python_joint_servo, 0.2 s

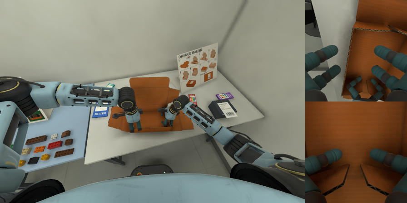R joints 21 29 -41 95 50 -79 39, 434 -105 5, 3 33 -94, 100 -4 2, 36, tips 19 -26 111, 19 26 110, -19 26 111, -19 -26 110. L joints 90 32 -110 114 83 -70 -88, 369 71 119, -3 -3 -100, 99 16 -3, 51, tips 19 33 117, 19 -34 117, -19 -33 117, -19 33 116. Torso joints 760. Base. Head -4 54. Camera 122 -5 651, 59 -4 -80, -7 -100 0
right.servo_j([0.369, 0.508, -0.724, 1.654, 0.869, -1.381, 0.682])
right.gripper.move(0.036)
right.move_thumb(0.019, -0.026, 0.111)
right.move_index(0.019, 0.026, 0.110)
right.move_middle(-0.019, 0.026, 0.111)
right.move_ring(-0.019, -0.026, 0.110)
left.servo_j([1.570, 0.564, -1.924, 1.997, 1.452, -1.222, -1.537])
left.gripper.move(0.051)
left.move_thumb(0.019, 0.033, 0.117)
left.move_index(0.019, -0.034, 0.117)
left.move_middle(-0.019, -0.033, 0.117)
left.move_ring(-0.019, 0.033, 0.116)
torso.move(0.760)
base.move(0.000, 0.000, 0.000)
head.move(-0.070, 0.937)

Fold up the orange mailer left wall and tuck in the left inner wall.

right.servo_j([0.368, 0.498, -0.718, 1.615, 0.894, -1.363, 0.654])
right.gripper.move(0.037)
right.move_thumb(0.019, -0.027, 0.111)
right.move_index(0.019, 0.031, 0.111)
right.move_middle(-0.019, 0.035, 0.113)
right.move_ring(-0.019, -0.030, 0.112)
left.servo_j([1.609, 0.720, -1.881, 2.007, 1.516, -1.234, -1.317])
left.gripper.move(0.050)
left.move_index(0.019, -0.033, 0.117)
left.move_middle(-0.019, -0.033, 0.116)
left.move_ring(-0.019, 0.034, 0.116)
torso.move(0.759)
